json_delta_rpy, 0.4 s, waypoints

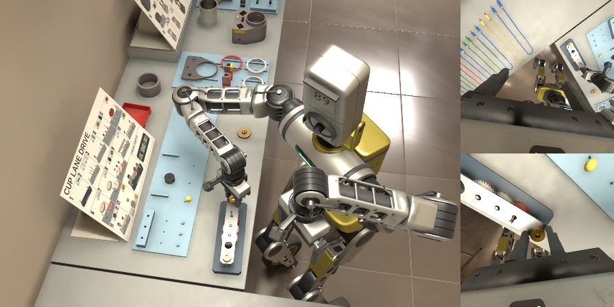R 280 -128 84, 0 0 -100, 14 -99 0, 35. L 331 231 474, 0 0 -100, 0 -100 0, 110. Base. Camera 714 584 1482, -30 -50 -81, -85 52 -1

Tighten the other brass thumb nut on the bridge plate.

{"right": {"position": {"x": -0.1, "y": -0.2, "z": -0.1}, "rotation": {"roll": 0.0, "pitch": 0.0, "yaw": 49.3}}, "left": {"position": {"x": 0.0, "y": 0.0, "z": -0.1}}, "base": {"forward": -0.1, "left": 0.0, "turn_left": 0.0}}
